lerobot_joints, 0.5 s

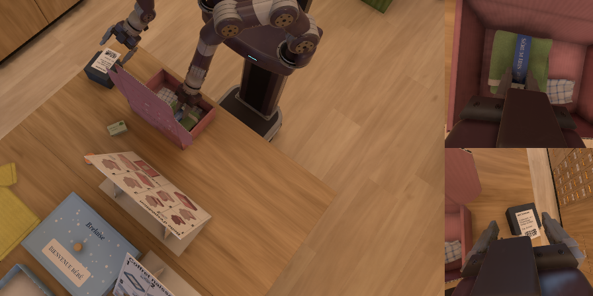R joints 28 17 40 115 -1 -37 -37, 441 -388 199, 63 -32 -71, 2 -90 43, 94. L joints -45 36 54 76 66 -21 -27, 421 -65 55, 50 -2 -87, -5 -100 -1, 29. Torso joints 809. Base. Camera 864 449 1355, -31 -20 -93, -63 78 4
{"right_j1.pos": 28.0, "right_j2.pos": 16.7, "right_j3.pos": 40.5, "right_j4.pos": 114.8, "right_j5.pos": -1.2, "right_j6.pos": -37.0, "right_j7.pos": -36.8, "right_grip.pos": 100, "left_j1.pos": -44.8, "left_j2.pos": 36.3, "left_j3.pos": 54.2, "left_j4.pos": 75.5, "left_j5.pos": 66.4, "left_j6.pos": -21.5, "left_j7.pos": -26.8, "left_grip.pos": 31, "t1.pos": 808.6, "forward.pos": 0.0, "left.pos": 0.0, "turn_left.pos": 0.0}

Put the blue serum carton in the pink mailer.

{"right_j1.pos": 28.0, "right_j2.pos": 16.7, "right_j3.pos": 40.5, "right_j4.pos": 114.8, "right_j5.pos": -1.2, "right_j6.pos": -37.0, "right_j7.pos": -36.8, "right_grip.pos": 100, "left_j1.pos": -44.9, "left_j2.pos": 37.2, "left_j3.pos": 54.4, "left_j4.pos": 74.6, "left_j5.pos": 66.0, "left_j6.pos": -21.6, "left_j7.pos": -26.4, "left_grip.pos": 27, "t1.pos": 808.6, "forward.pos": 0.0, "left.pos": 0.0, "turn_left.pos": 0.0}
